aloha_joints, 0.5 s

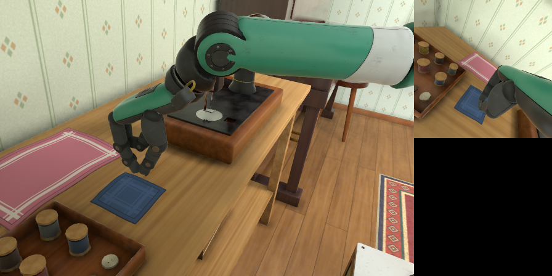R joints 65 39 50 -14 -54 24, 396 -717 86, 1 0 -100, 10 -100 0, 0, tips 22 49 151, 25 65 152, 8 54 90. Camera 773 -415 424, -79 -36 -50, -46 89 8
[1.130, 0.677, 0.877, -0.246, -0.951, 0.425, 0.00, 0.022, 0.049, 0.151, 0.025, 0.065, 0.152, 0.008, 0.054, 0.090]

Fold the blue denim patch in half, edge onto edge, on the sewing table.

[1.118, 0.682, 0.858, -0.293, -0.946, 0.498, 0.00, 0.021, 0.043, 0.153, 0.024, 0.073, 0.155, 0.008, 0.054, 0.093]
